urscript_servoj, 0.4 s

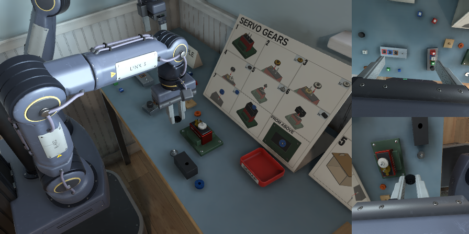R joints 2 6 8 98 -21 79 -76, 399 -258 109, 0 0 -100, -100 6 0, 22. L joints -32 39 -2 48 -16 103 27, 512 47 208, 0 0 -100, 0 -100 0, 110. Torso joints 285. Base. Camera 128 -775 662, 33 64 -69, 85 -53 -8
servoj([0.0274, 0.1065, 0.1435, 1.7080, -0.3688, 1.3781, -1.3191]) # right
rq_move(204) # right
servoj([-0.5531, 0.6771, -0.0431, 0.8347, -0.2838, 1.7990, 0.4762]) # left
rq_move(0) # left
set_torso([0.285])
set_base([0.000, 0.000, 0.0000])

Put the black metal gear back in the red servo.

servoj([0.0459, 0.2343, 0.1242, 1.5179, -0.3842, 1.4206, -1.3477]) # right
rq_move(213) # right
